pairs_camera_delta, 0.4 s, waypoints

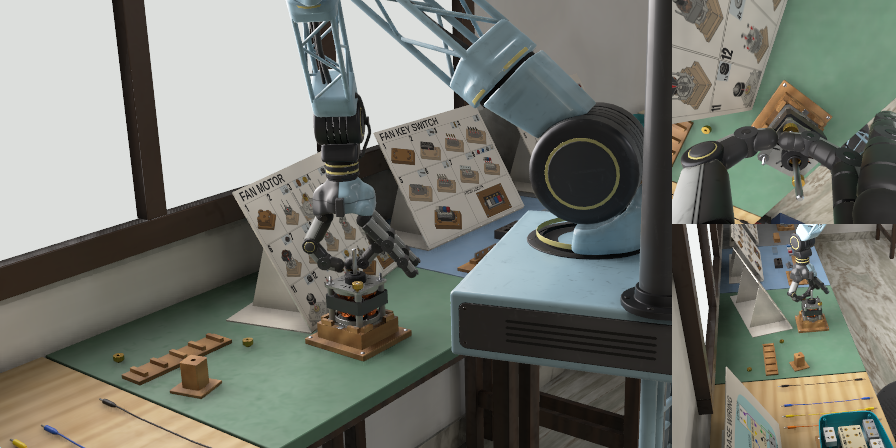R 23 84 1823, 6 96 29, 99 -2 -15, 0, tips 0 -19 157, 30 118 163, 0 4 154, -30 118 162. Base. Camera 1524, -6 -96 -29

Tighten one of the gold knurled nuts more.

position x=+8 y=+3 z=+5 rotation rx=-0.2 ry=+0.2 rz=+0.5 grip=+29 thumb thumb_x=+0 thumb_y=-5 thumb_z=+2 index index_x=+0 index_y=+6 index_z=-5 middle middle_x=+0 middle_y=+22 middle_z=+7 ring ring_x=+0 ring_y=+6 ring_z=-6 | base forward=+0 left=+0 turn_left=-0.2
